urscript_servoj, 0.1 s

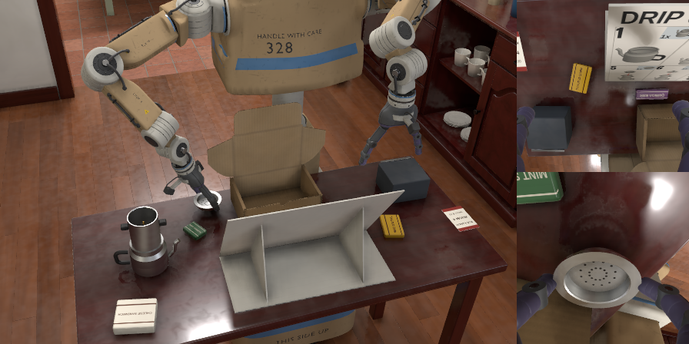R joints 73 66 -122 113 -40 -2 -74, 206 -317 42, -14 35 -93, -93 -37 0, 76, tips 0 -52 146, 0 41 146. L joints 114 -9 -127 53 -71 42 -118, 480 97 299, 0 0 -100, 0 -100 0, 126, tips 0 75 146, 0 -74 147. Torso joints 555. Base. Camera 1451 -526 1091, -76 23 -61, 28 96 0
servoj([1.2828, 1.1513, -2.1294, 1.9659, -0.6969, -0.0391, -1.2918]) # right
rq_move(101) # right
set_thumb([0.000, -0.052, 0.146]) # right
set_index([0.000, 0.041, 0.146]) # right
servoj([1.9955, -0.1596, -2.2093, 0.9311, -1.2371, 0.7398, -2.0588]) # left
rq_move(0) # left
set_thumb([0.000, 0.075, 0.146]) # left
set_index([0.000, -0.074, 0.147]) # left
set_torso([0.555])
set_base([0.000, 0.000, 0.0000])

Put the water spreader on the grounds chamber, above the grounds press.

servoj([1.3829, 1.2003, -2.0928, 2.0209, -0.8123, 0.0089, -1.2523]) # right
rq_move(131) # right
set_thumb([0.000, -0.045, 0.146]) # right
set_index([0.000, 0.031, 0.145]) # right
set_base([0.000, 0.000, 0.0001])
